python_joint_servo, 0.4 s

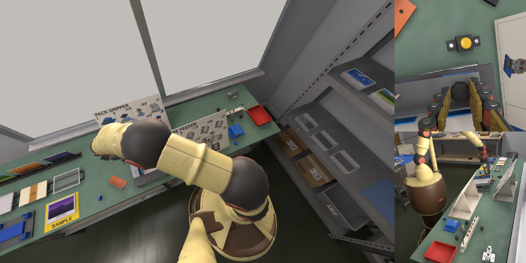R joints -63 22 44 70 -15 37 155, 376 574 132, 20 5 -98, 97 15 20, 26. Torso joints 263. Base. Camera 40 189 955, 47 -7 -88, -13 -99 1
arm.servo_j([-1.092, 0.386, 0.764, 1.219, -0.255, 0.641, 2.702])
arm.gripper.move(0.026)
torso.move(0.263)
base.move(0.000, 0.000, 0.000)

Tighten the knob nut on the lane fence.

arm.servo_j([-1.094, 0.375, 0.790, 1.196, -0.250, 0.648, 2.689])
arm.gripper.move(0.038)
